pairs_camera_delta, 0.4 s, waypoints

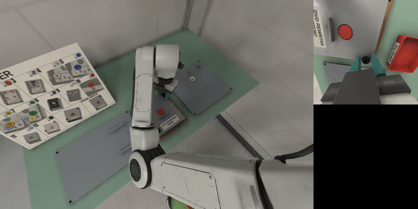R 36 -50 562, 0 44 90, -82 -52 26, 34. Base. Head -34 64. Camera 538, 0 -44 -90

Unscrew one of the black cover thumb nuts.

position x=+0 y=+0 z=-1 rotation rx=+0.0 ry=+9.3 rz=+19.3 | base forward=+0 left=+0 turn_left=+0.0
